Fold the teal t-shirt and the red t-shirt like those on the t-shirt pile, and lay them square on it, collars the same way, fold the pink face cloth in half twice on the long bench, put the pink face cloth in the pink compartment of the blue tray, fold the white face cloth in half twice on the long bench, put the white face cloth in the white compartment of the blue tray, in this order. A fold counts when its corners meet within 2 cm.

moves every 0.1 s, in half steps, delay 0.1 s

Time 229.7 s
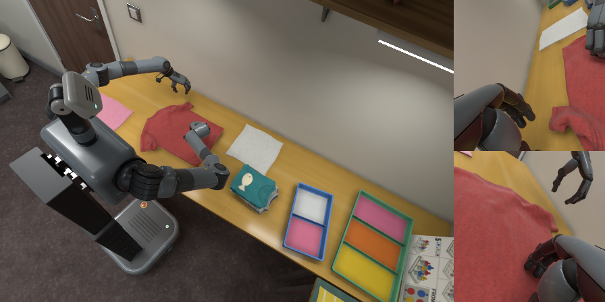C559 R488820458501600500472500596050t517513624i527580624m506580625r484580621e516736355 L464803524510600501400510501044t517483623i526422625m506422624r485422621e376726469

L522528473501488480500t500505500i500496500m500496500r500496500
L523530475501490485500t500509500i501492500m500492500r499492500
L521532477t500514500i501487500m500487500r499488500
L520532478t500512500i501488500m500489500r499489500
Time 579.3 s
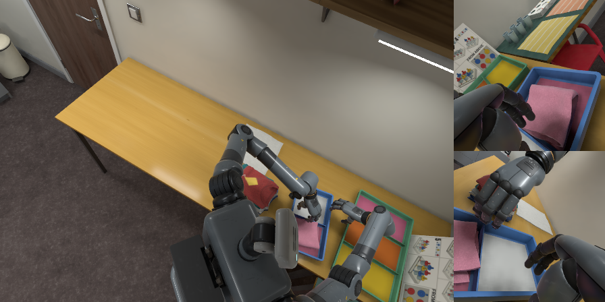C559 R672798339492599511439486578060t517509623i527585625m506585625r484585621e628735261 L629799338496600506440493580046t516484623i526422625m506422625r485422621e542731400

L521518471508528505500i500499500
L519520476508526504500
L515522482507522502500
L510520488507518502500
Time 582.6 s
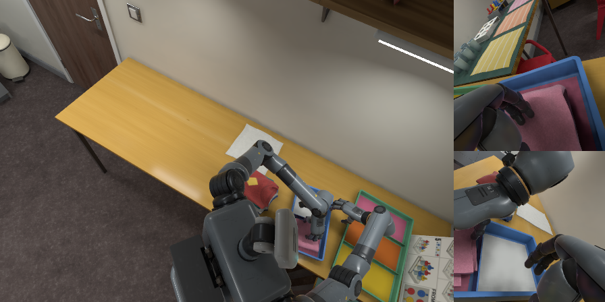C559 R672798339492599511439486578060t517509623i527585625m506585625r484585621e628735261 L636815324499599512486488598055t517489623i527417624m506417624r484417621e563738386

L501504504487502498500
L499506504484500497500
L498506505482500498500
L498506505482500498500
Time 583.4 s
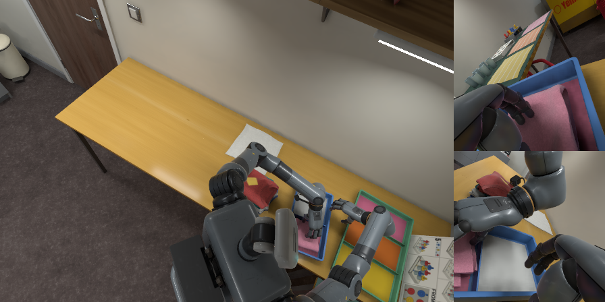C559 R672798339492599511439486578060t517509623i527585625m506585625r484585621e628735261 L636817325503599488488512599057t517490623i527417624m506417624r484417621e557744387

L500504500491500499500
hold
hold
hold
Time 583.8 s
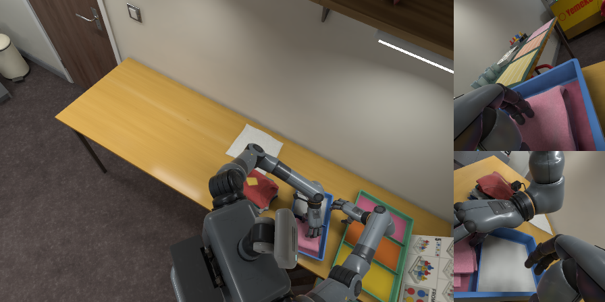C559 R672798339492599511439486578060t517509623i527585625m506585625r484585621e628735261 L636817326503598481488519597057t517490623i527417624m506417624r484417621e556745386

Lt500502500i500498500m500498500r500498500
L499502496501500502500t500504500m500497500r500497500
L499502496503500501500i500498500
L499504496t499504501i500498500
L499504498t500505501i500498500m500498500r500498500
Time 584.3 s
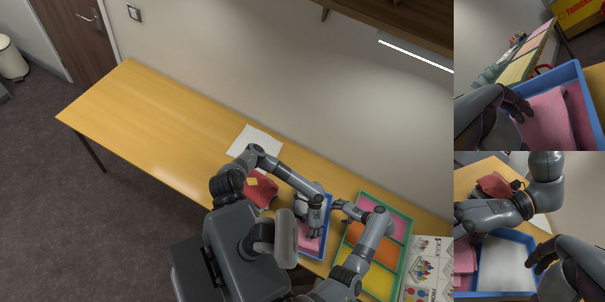C559 R672798339492599511439486578060t517509623i527585625m506585625r484585621e628735261 L636817325503598483488518598061t517492623i527415624m506414624r484414621e557745386

L499504498i500498500
L499504498503500501500t500505500i500498500m500498500r500498500
L499506498t500506499i500497500m500498500r500498500
L499506498t500506499i500498500m500498500r500498500
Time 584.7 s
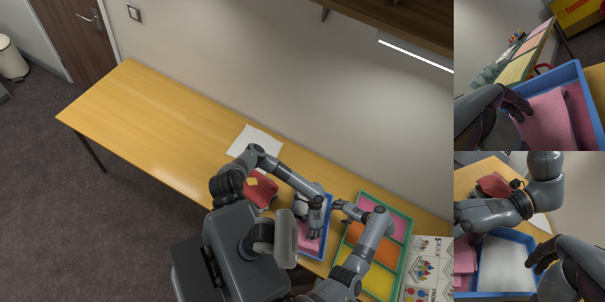C559 R672797339492599511439486578060t517509623i527585625m506585625r484585621e628735261 L636817324503599484488516598065t517494624i527412625m506412624r484412621e557745386

L499504498t500507499i500498500m500497500r500497500
L499504498502500499500m500498500r500498500
Lt500506499i500498500m500498500r500498500
L499502498t501504500
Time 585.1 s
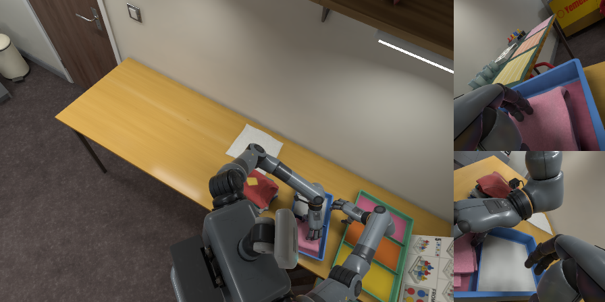C559 R672798339492599511439486578060t517509623i527585625m506585625r484585621e628735261 L636817324503599485488515598074t516500623i528410625m506409624r483409621e557745386

L501502497501500502500t501503500i500498500m500498500r500498500
L501500496503500501500i500498500
R500500500 Lt501501500
Lt501500500
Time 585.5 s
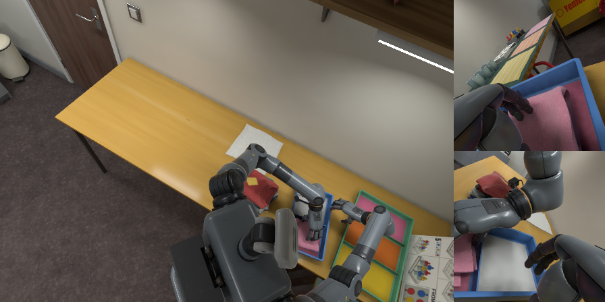C559 R672798339492599511439486578060t517509623i527585625m506585625r484585621e628735261 L636817324502599486488514598079t517503623i528408625m506408624r483408621e558745386

Lt501499500
Lt501498501
Lt500498501
Lt500497501
L502502499504498501500
L501504497506498500500t500499500i500501500m500501500r500501500
L501502497504500501500m500500501
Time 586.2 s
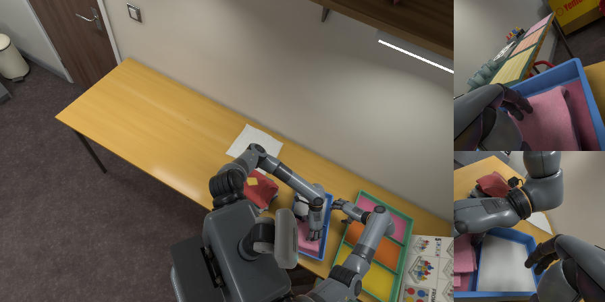C559 R672798339492599511439486578060t517509623i527585625m506585625r484585621e628735261 L636817324502599487487513598077t517501624i528407625m506408624r483407621e558744386

L499502498t500501500i500499500m500498500r500499500
L499502498i500497500m500497500r500497500
L499502496t500502500i500497500m500496500r500496500
L501502496502500499500i500498500m500496500
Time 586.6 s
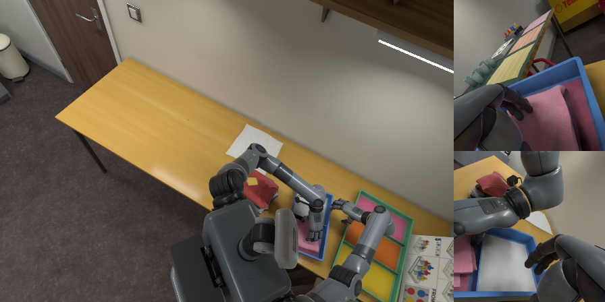C559 R672798339492599511439486578060t517509623i527585625m506585625r484585621e628735261 L637818323502599489487511599078t517501624i528407625m506407625r483407621e559744386

Lt500503500i500497500m500496500r500498500
L501500497i500497500m500496500
Lt500503500i500496500m500496500r500498500
L501500497t500502499m500496500
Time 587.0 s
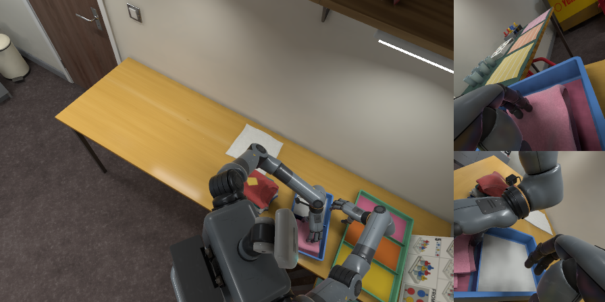C559 R672798339492599511439486578060t517509623i527585625m506585625r484585621e628735261 L637818323502600490487510599084t517504624i528403625m506403625r483404621e559744385

Lt500503499i500497500m500496500r500497500
L501500497r500498500
Le506492500
Lm500499499
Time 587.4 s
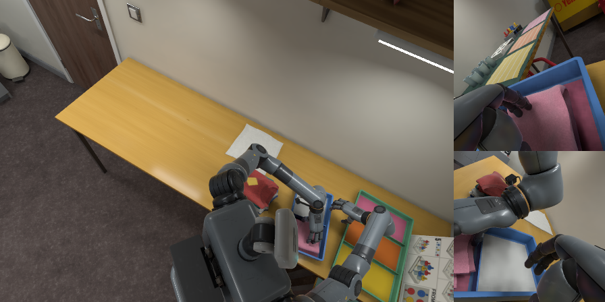C559 R672798339492599511439486578060t517509623i527585625m506585625r484585621e628735261 L637818322502599490487510599091t517506623i528400625m506399625r483401621e559744385

Lm500500499
Li500501500
Lt500499500m500501500
Li500501500m500502501
L500498500i500501500
L502494499
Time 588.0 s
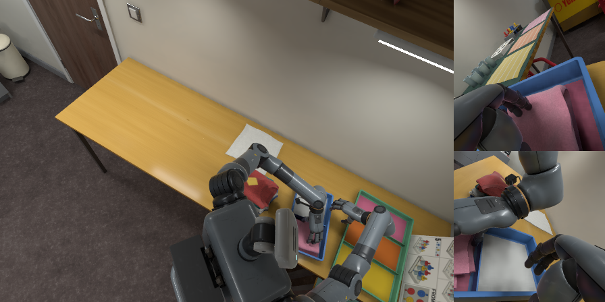C559 R672798339492599511439486578060t517509623i527585625m506585625r484585621e628735261 L637818322502599490487510599090t517506623i528400625m506399624r483401621e560743385

L503488501m500501500
L501482502
L500482500
L500482500501500502500
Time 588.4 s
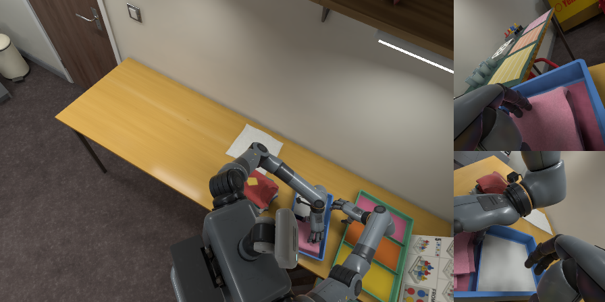C559 R672798339492599511439486578060t517509623i527585625m506585625r484585621e628735261 L637815323502599490487510599089t517506623i528401625m506401625r483401621e560742386

L499480504501496502500
L500478511500490500500
L499478520499484498500
L498478530497478499500
